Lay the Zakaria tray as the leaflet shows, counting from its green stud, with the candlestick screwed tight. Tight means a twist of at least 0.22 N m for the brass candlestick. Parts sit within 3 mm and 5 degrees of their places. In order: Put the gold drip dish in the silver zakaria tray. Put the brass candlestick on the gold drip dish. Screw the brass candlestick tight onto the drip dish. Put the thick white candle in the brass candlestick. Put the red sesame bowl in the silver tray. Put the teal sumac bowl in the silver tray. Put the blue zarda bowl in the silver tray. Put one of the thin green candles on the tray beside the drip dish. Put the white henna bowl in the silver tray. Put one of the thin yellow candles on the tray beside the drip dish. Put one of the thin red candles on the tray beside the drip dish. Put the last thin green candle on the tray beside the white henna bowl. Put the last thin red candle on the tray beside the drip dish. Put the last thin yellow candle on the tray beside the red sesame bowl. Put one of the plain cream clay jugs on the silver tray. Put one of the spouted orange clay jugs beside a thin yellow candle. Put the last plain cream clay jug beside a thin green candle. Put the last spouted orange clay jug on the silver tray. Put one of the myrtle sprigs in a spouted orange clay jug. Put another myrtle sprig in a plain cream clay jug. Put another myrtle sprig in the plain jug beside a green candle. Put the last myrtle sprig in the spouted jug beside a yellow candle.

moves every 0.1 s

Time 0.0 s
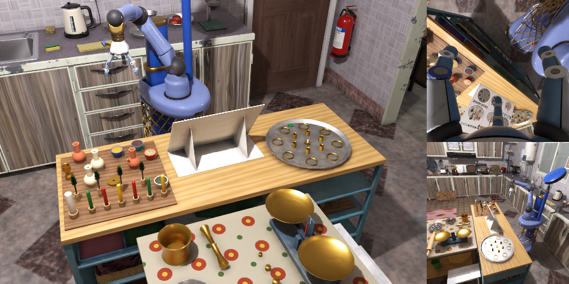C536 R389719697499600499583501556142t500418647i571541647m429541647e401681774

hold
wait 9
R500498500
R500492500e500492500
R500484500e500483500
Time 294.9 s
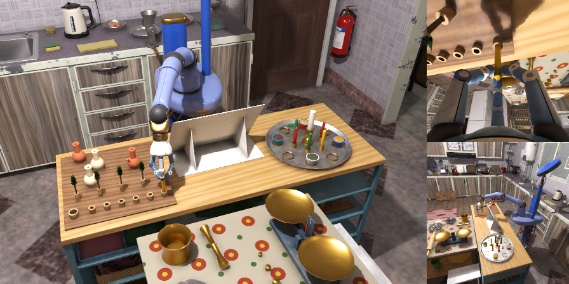C536 R448769557503593463590481460014t500485646i513508647m487507647e455694660

Rt500505498i493495496m508496496
Rt500508496i489493494m511494494
hold
Ri490495495m509495495
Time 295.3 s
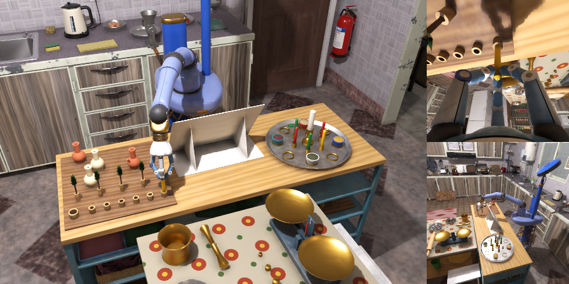C536 R448769557503593463590481460010t500486646i511506646m489506646e455694660

hold
hold
R500492500
R500483499
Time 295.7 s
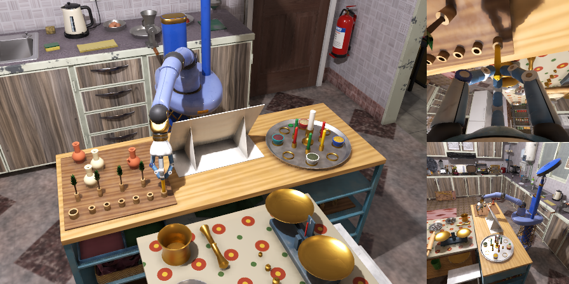C536 R448768557503593463590481460010t500486646i511506646m489506646e455693660

R500472500
R501463501
R504452502500499500500
R508449504500498500500
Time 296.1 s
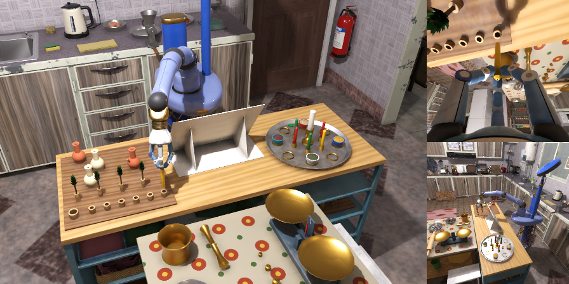C536 R448753557503593463590481461009t500486646i511507646m490506646e456689662

R516449507501496500500
R524453510502495501500
R533463514502494501500
R541474519502494501500
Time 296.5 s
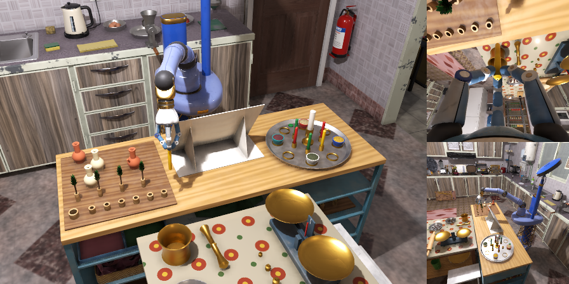C536 R458733561504593464593483467009t500486646i511507646m490506646e460682665

R547485522502494501500
R549492523502494501500
R549495523502494501500e524479518
R550496524502493501500
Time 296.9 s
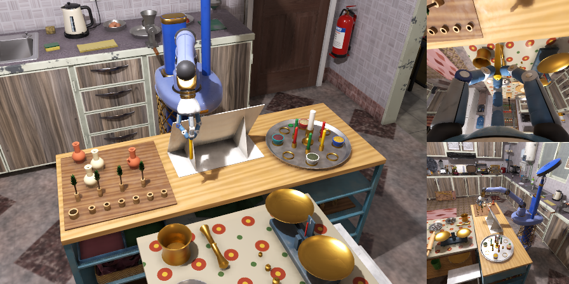C536 R479729571506594467596485475009t500487646i511507646m490506646e470671673

R550496524502493501500i491494495m508495496
R549496525502494501500
R549496526502494501500
R549497527502494500500
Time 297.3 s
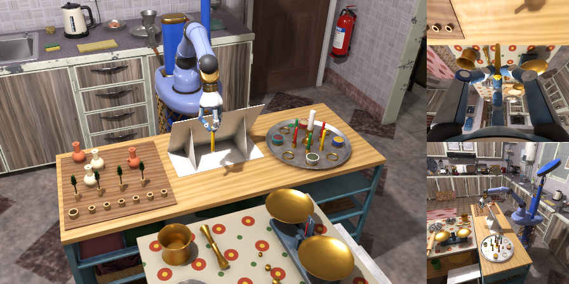C536 R501727581507595469598487484009t500486646i511506646m489506646e478665680

R548497527502494500500
R547496527502493501500
R547496528502493501500
R546497529501494500500
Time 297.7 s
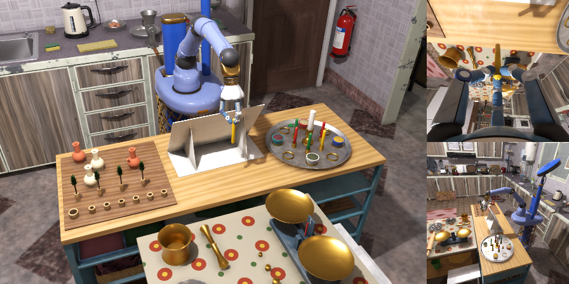C536 R522726593509596472599489493009t500486646i511506646m489506646e485662686

R546497529501494500500
R545497530502494500500
R546497530502493500500
R545497531501493501500
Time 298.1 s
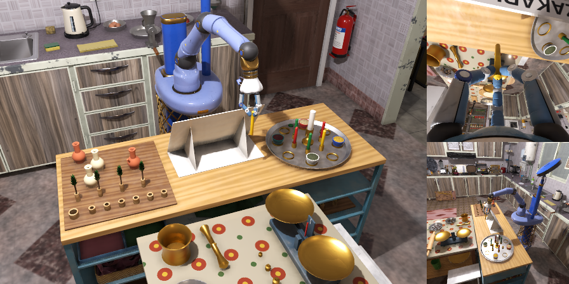C536 R542724606511596475599489502009t500486646i511506646m489506646e492661691

R545497532501494501500
R545498533502494500500
R543498533502493500500
R542498533501493500500
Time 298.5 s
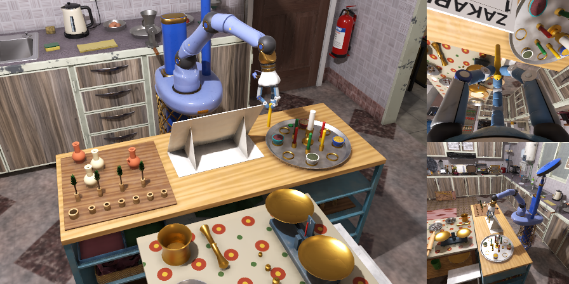C536 R562723620512597478599490511009t500486646i511506646m489505646e499662695

R543498534501494500500
R543498535501494500500
R543498535501494500500t500508496i492494495
R541497535501493499500
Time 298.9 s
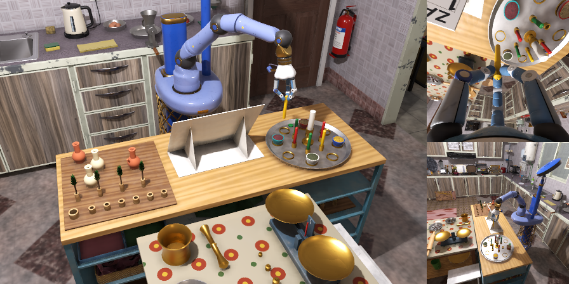C536 R580723635514597480597490520009t500487646i511506646m489505646e508665699

R541498537501493499500
R540499537501494500500
R541503537501494500500
R538509535501493499500
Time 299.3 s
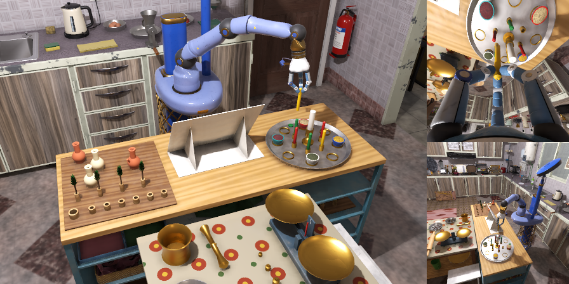C536 R598723651516597483595490529009t500487646i511506646m489506646e518672702

R533522531501493499500
R527535526501494499500
R520545518501494500500
R513550512501494500500
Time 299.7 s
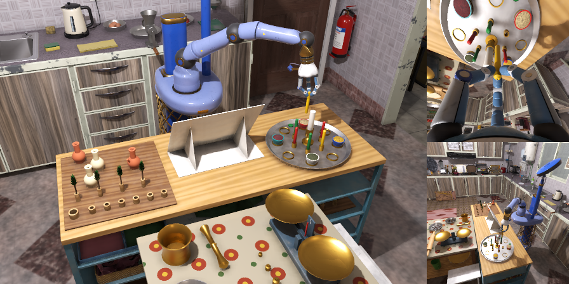C536 R611737663517598486592489538009t500487646i511506646m489506646e525679705

R507551507501496499500e505506502
R503547503
R501539501
R500529500
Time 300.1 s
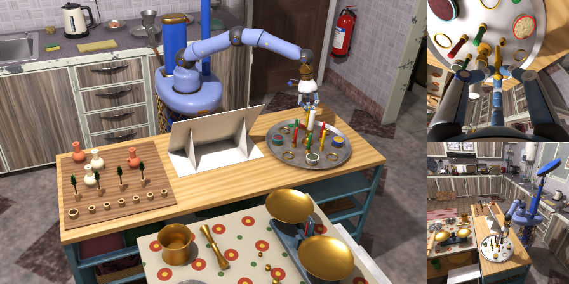C536 R613757665518598487590489541009t500487646i511506646m489506646e528682705

R500517500
R499508500
hold
hold
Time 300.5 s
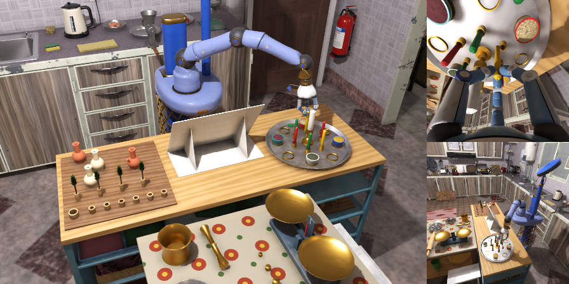C536 R613762665518597487590488541009t500487646i511506646m489506646e528683705

hold
R500500500
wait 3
R501500500
R503500501
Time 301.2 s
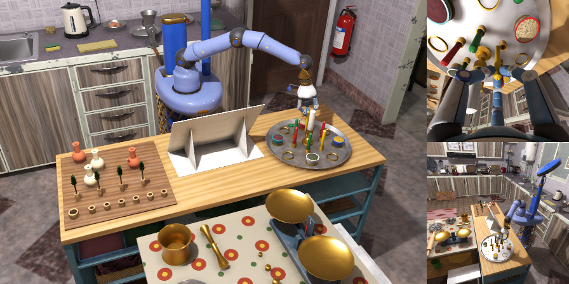C536 R613762665518597487590488541009t500487646i511506646m489506646e528684705

R505501502500500501500
R505501503
R505501503501500501500
R505501503
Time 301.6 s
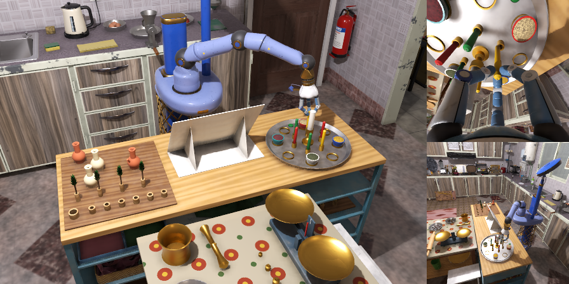C536 R615763666517598488591489541009t500487646i511506646m489506646e531687705

R506501502
R505500502500500501500
R504501502
R502502501
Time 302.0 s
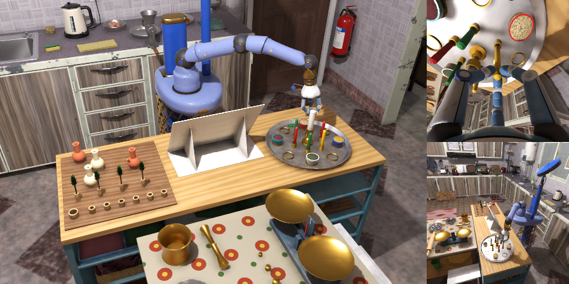C536 R618763667516598488591490541009t500487646i511506646m489506646e533691705

R500502500
R499503500
R500505500m507495496
R500505500
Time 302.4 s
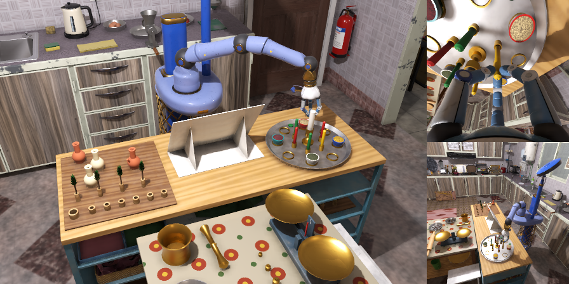C536 R618765667516598488591490541009t500487646i511506646m489505646e533692705

R500505500
R499505500
R499505500
R500504500
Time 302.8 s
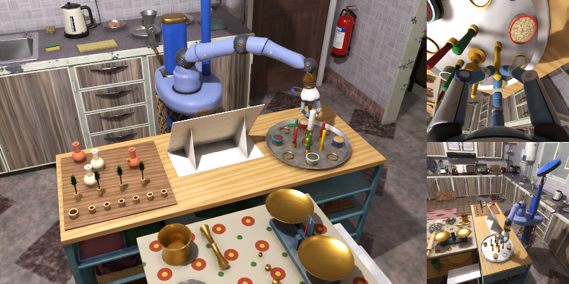C536 R617767667516598488591490541009t500487646i511506646m489505646e533692705

R500504500
R500505500
R500505500
R500505500
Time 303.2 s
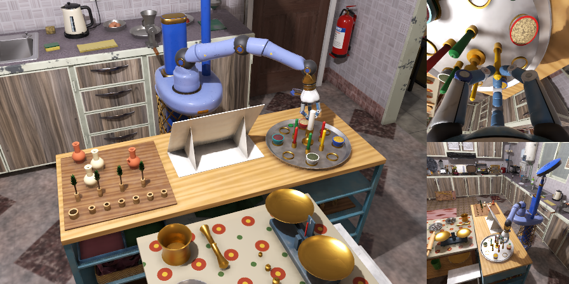C536 R618770667516598488591490541009t500487646i511506646m489505646e533693705

R500505500
R499505500
R500504500
R500499500
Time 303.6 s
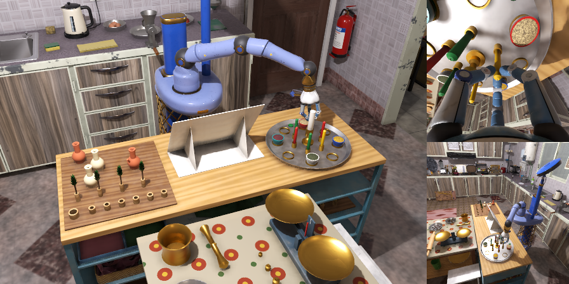C536 R617771667516598488591490541009t500487645i511506645m489505646e534693705

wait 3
R500500500
hold
Rt500506497i494496497m506496497
Rt500502499i498499499m502499499
R500499499t500499500i501500500m499500500
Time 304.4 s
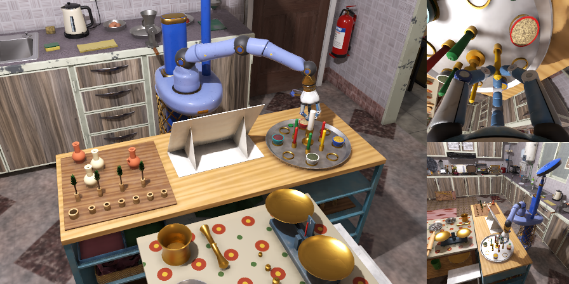C536 R618771667516598488591490541010t500486646i511506646m489506646e534693705

Rt500499500i501501500m499501500
R500498500t500498500i501501500m498501500
Rt500498500i502501500
R499497500t500494500i505503500m494503500
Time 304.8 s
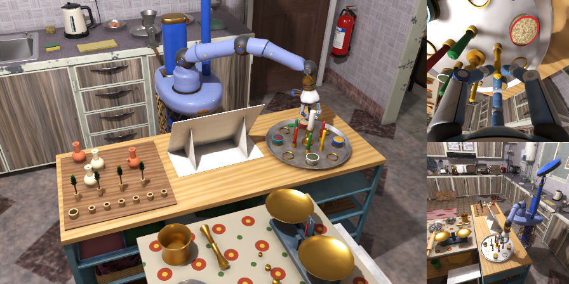C536 R618770667516598488591490541015t500484646i513508646m487507646e534693705

R499493500t500488500i511506500m489507500
R498486500501500500500t500487501i513507501m487508501
R490479500501501500500
R479477500500503500500
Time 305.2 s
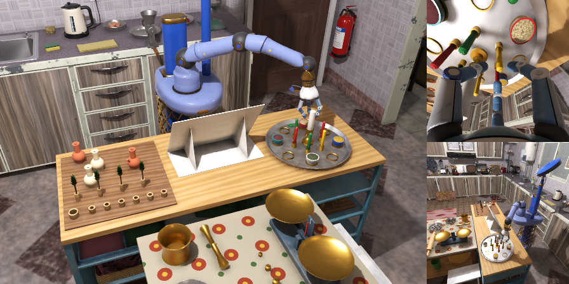C536 R615764667516598489591490540042t500471647i525514647m474514647e531689705

R464480500501506500500t500498500m498502500
R452484500501509500500i501501500
R446489500502510500500
R445493501502510501500
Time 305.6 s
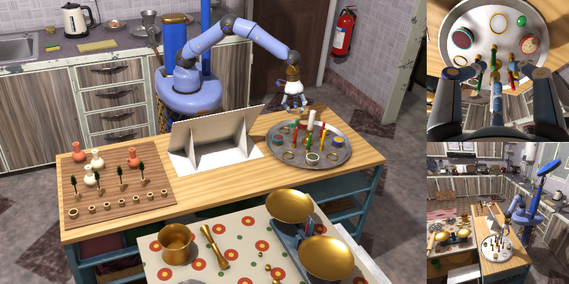C536 R594758667516598488595488528045t500469647i527515647m473516647e518669708

R445496500502511501500
R445497500502511501500
R445498500501510501500
R445499500501510501500
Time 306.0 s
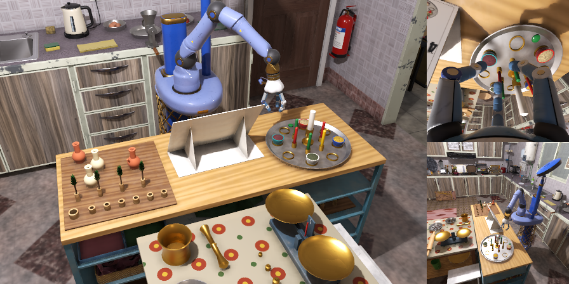C536 R571756667514598487598488513046t500469647i527515647m473516647e503655712

R445500500502511501500
R445500499502511501500
R445500499502511501500
R446501498501510501500
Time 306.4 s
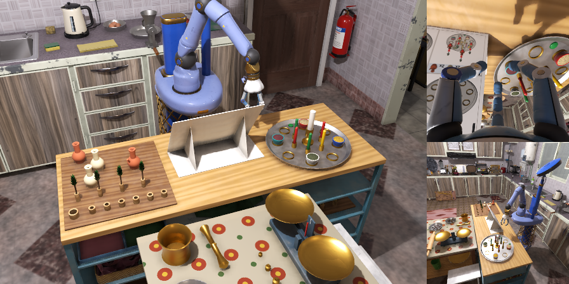C536 R547756667512598487599487496046t500469647i527515647m473516647e489648717

R446501496501510501500
R446501494501511500500
R447501493501511500500
R446501491501510501500
